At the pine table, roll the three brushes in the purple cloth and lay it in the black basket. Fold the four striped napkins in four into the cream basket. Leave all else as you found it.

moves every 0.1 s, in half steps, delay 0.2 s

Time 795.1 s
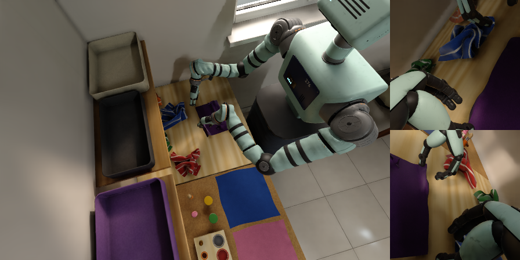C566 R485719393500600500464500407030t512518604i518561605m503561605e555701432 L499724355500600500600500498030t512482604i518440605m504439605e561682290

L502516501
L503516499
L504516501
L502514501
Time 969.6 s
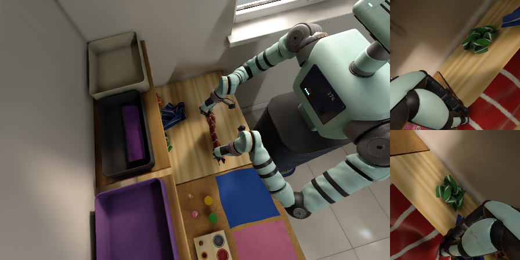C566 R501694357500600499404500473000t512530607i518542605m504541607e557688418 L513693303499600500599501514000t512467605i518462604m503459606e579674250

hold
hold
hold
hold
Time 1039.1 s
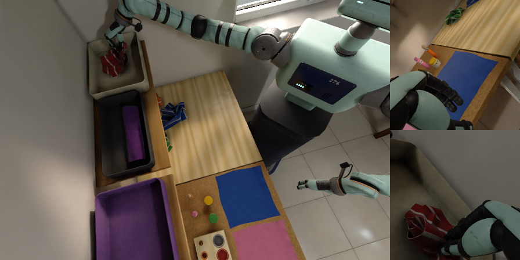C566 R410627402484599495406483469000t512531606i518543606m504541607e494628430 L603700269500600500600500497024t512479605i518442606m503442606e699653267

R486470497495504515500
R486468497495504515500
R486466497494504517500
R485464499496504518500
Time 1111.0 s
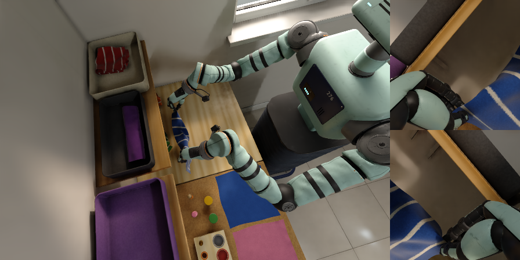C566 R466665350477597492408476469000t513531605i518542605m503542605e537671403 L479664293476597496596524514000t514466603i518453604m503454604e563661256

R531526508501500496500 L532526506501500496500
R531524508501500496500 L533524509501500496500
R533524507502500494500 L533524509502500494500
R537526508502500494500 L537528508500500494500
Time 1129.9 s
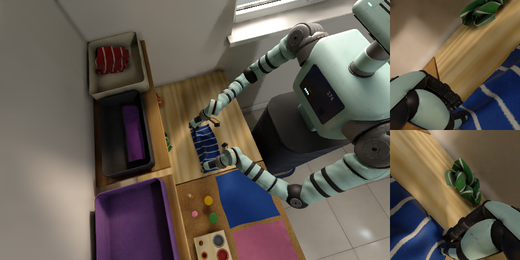C566 R483732353486599495405486473000t513531605i518542605m503542606e563692414 L498731296486599496595514526000t514466603i517453605m503454604e585685258

Rt500491500i500511499m500510500 Li500493500
Ri500505499 Lt500504500
hold
hold
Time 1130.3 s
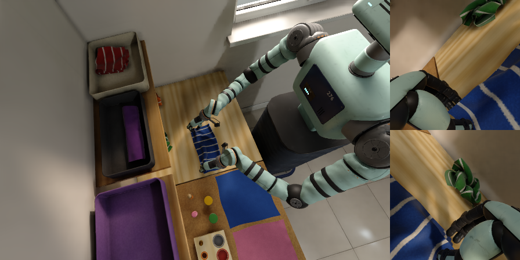C566 R483732353486599495405486473023t513521605i518557606m503557605e563692414 L498731296486599496595514526023t513478605i517442606m503442605e585685258

hold
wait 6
R501486503502498501500 L503488497
R501476504502496501500 L504478495500504500500e495490484
R501474504500496500500 L504474493
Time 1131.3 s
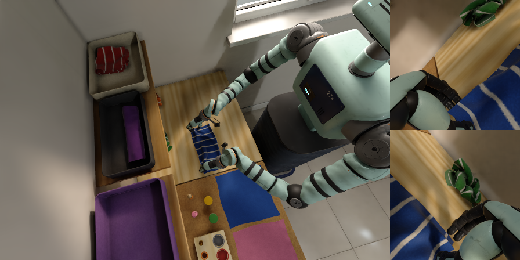C566 R483732353486599495405486473026t513520604i518559605m503559605e563692414 L498731296486599496595514526025t513480604i518442605m503442605e585685258

R501476503500494500500 L505474491501506498500
R504474499501486498500 L515470488501512496500
R510472495501478496500 L525466483501518496500
R513470494502474494500 L529464482500520494500
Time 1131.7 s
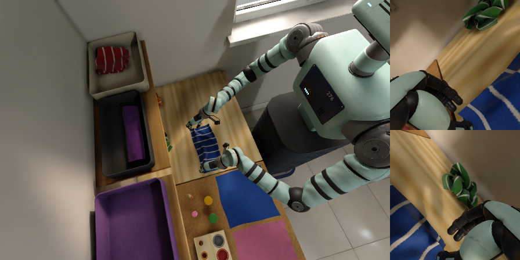C566 R483727354486599496406486470026t513520604i518559605m503559605e562691416 L499727295487599496596514523025t513480604i518442605m503442605e585683254

R513470494502472494500 L529464482500520494500
R511470493502472494500 L529464482500522494500
R511472493504472495500 L531464483502522494500
R511478491504472495500 L533470484502522494500
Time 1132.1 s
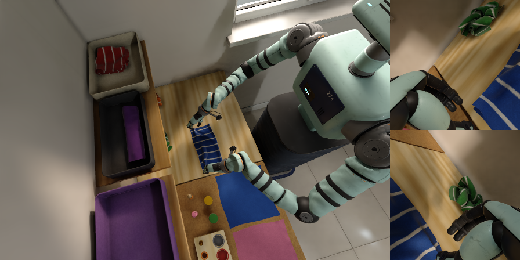C566 R485722353491599495413489452026t513520604i518559605m503559605e558687421 L504719291490599498599510509025t513480604i518442605m503442605e589680245

R513484487501470496500 L536476487500522494500
R513490487501470496500 L537478485499522496500
R513490487503470497500 L537480485499522496500
R513490487503470497500 L536480487499522496500
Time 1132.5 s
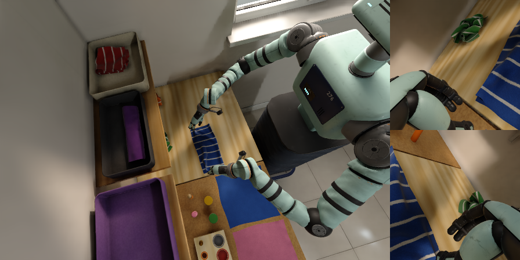C566 R487717351495600496425493434026t513520604i518559605m503559605e553682424 L512713288494600500599506492025t513480604i518442605m503442605e593674235

R513490487503470497500 L536480487499522496500
R513490487503472497500 L537480485499520496500
R513490487501472498500 L537480485499520496500
R515492488501470498500 L536480487499522496500
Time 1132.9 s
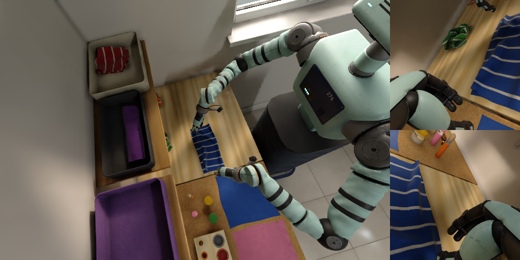C566 R490716348498600498442497418026t513520604i518559605m503559605e549678424 L520709284496600500597504475025t513480604i518442605m503442605e597667227

R512490489503472497500 L534482488499520496500
R508492494503484499500 L522488493501512496500e508472482
R503496497500494500500 L510494497501504498500
R502498501
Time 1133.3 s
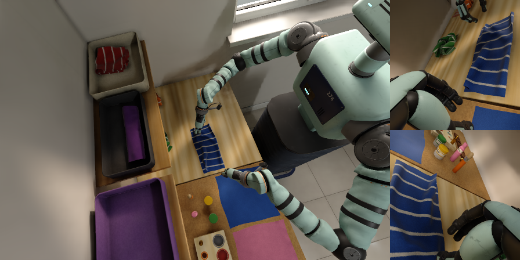C566 R492715346500600499461499408026t513520604i518559605m503559605e545675423 L527706281499600500592501461025t513480604i518442605m503442605e602660221

hold
hold
hold
R506502487500488500500t500494500i500506500m500506500
R512508472500474500500t500493500
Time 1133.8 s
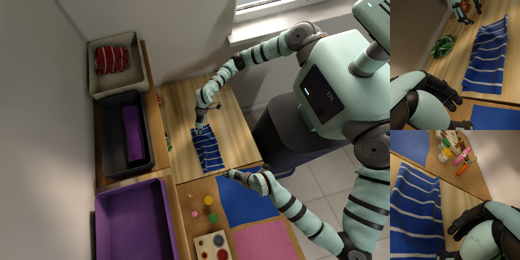C566 R492714345500600499464499407026t513520604i518559605m503559605e545675423 L528705281500600500591500459025t513480604i518442605m503442605e603658220

R513508468500470500500
R513506468500470500500
R515508469500470500500t500499500
R512508470500470500500
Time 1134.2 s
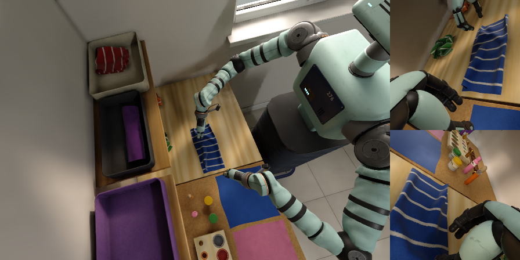C566 R494716340500600499479499402037t513515604i518564605m503564605e543675419 L528705280500600500591500459025t513480604i518442605m503442605e603658220

R512508470500470500500
R515508469500470500500
R513518475500474500500
R509526480500478500500
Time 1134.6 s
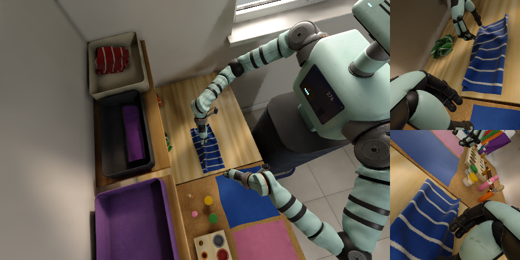C566 R496719333500600500502500400039t513513604i518565605m503565605e540674411 L528705280500600500591500459025t513480604i518442605m503442605e603658220

R510528482500480500500
R510528484499482502500
R506524489499488502500
R501520496
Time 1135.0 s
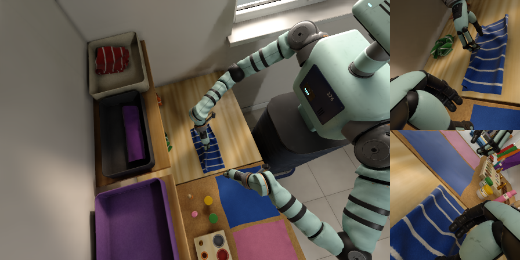C566 R498724329501600500519500402039t513513604i518565605m503565605e539674402 L528705280500600500591500459025t513480604i518442605m503442605e603658220

R501518503
R501518503
R502518501
R502516501
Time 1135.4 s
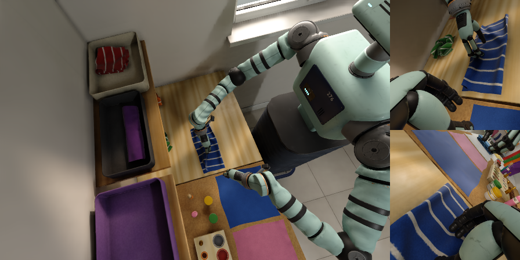C566 R498730326500600500526500403039t513513604i518565605m503565605e540675398 L528705280500600500591500459025t513480604i518442605m503442605e603658220

hold
hold
hold
Rt500505500i500495500m500496500
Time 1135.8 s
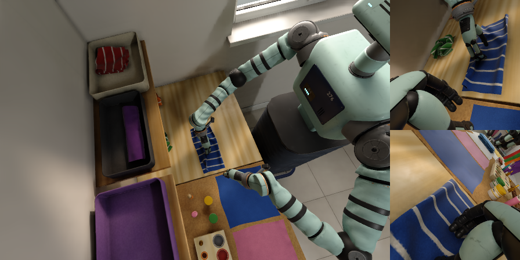C566 R498733326500600500526500403038t513513604i518565605m503565605e541675397 L528705280500600500591500459025t513480604i518442605m503442605e603658220

hold
Rt500505500m500496500
Rt500504500i500495500m500496500
Rt500504500i500495500m500496500
Rt500504500m500496500
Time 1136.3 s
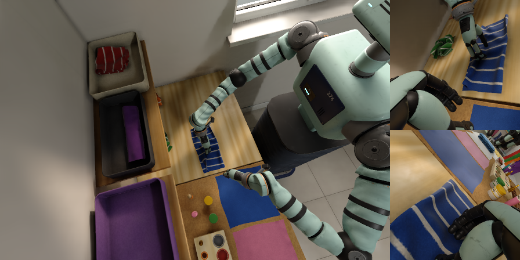C566 R498733326500600500526500403032t513517604i518561605m503561605e541675397 L528705280500600500591500459025t513480604i518442605m503442605e603658220

Rt500504500i500495500m500496500
Rt500505500i500495500m500496500
Rt500505500i500495500m500496500
Rt500505500i500495500m500496500
